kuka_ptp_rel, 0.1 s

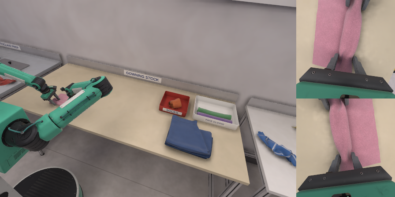R joints 111 29 -124 112 -88 45 -17, 552 -58 22, 17 27 -95, 98 9 20, 37. L joints 109 37 -121 118 -97 50 -4, 539 106 21, 22 -23 -95, -97 -9 -20, 48. Torso joints 529. Base. Camera -225 -852 901, 76 18 -62, 28 -96 7

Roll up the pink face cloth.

R: PTP_REL {A1 -0.08, A2 -0.02, A3 0.00, A4 -0.11, A5 0.01, A6 -0.02, A7 -0.08}
R: GRIP(32.0)
L: PTP_REL {A1 -0.09, A2 -0.03, A3 -0.01, A4 -0.04, A5 -0.02, A6 -0.04, A7 -0.02}
L: GRIP(42.2)
